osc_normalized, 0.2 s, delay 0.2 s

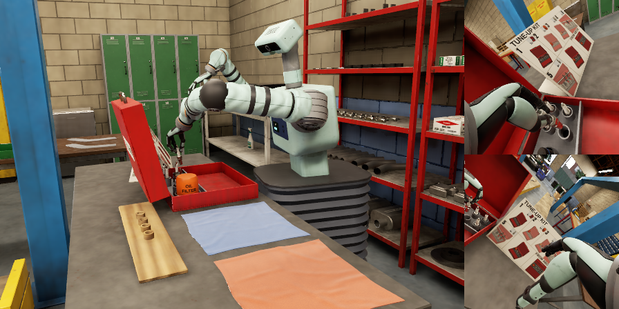R 348 -440 335, 0 0 -100, 100 0 0, 81, tips 13 -10 103, 18 89 104, 3 90 105. L 480 -122 151, -13 -20 -97, -86 51 0, 3, tips 13 -31 104, 17 -45 105, 3 -47 105. Base. Camera 518 1314 448, -17 -96 -22, -98 18 -3

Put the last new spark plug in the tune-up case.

[0.000, 0.000, 0.000, 0.000, 0.000, 0.000, -1.00, 0.000, 0.000, 0.000, 0.000, 0.000, 0.000, 0.000, 0.000, 0.000, -0.002, 0.002, -0.073, 0.000, 0.000, 0.000, 1.00, 0.000, 0.000, 0.000, 0.000, 0.000, 0.000, 0.000, 0.000, 0.000, 0.000, 0.000, 0.000]
